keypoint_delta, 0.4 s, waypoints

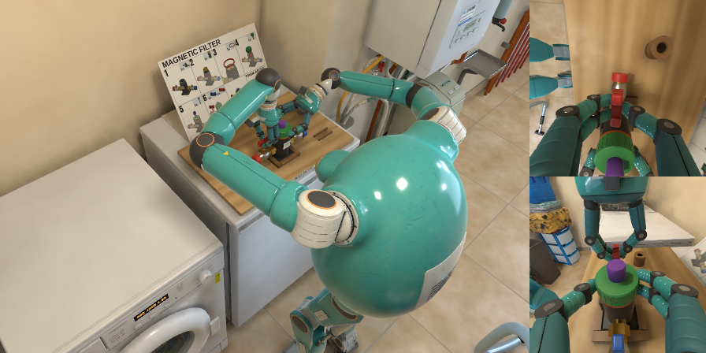R 107 976 1072, -67 42 -60, -67 0 74, 50, tips 0 -34 146, 12 33 147, -12 32 147. L 43 983 1014, 0 100 0, -67 0 75, 6, tips 0 11 144, 12 -12 146, -12 -12 146. Base. Camera 1116, 3 75 66, 100 -4 0

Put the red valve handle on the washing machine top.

R500500499491500509506500492t500499500i500501500m500500500 L469470470505500496497500505t500487494i500512495m500512495 B500500500
